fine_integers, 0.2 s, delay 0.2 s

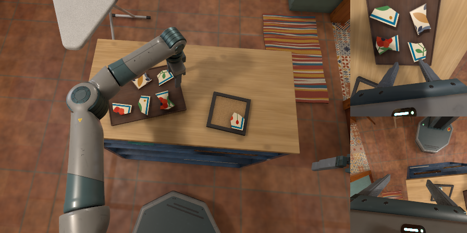R 497 -341 1136, 0 0 -100, 0 100 0, 128. L 740 262 920, -1 -1 -100, 75 66 -1, 70. Camera 304 103 1831, 28 10 -95, 33 -94 0
49681,-34052,113573,10,-31399,-27,12800,74043,26199,92022,-12858,-28653,181,7040

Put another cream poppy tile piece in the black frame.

49688,-34077,113573,10,-31395,-32,12800,75572,31319,90669,-10319,-29723,47,8040
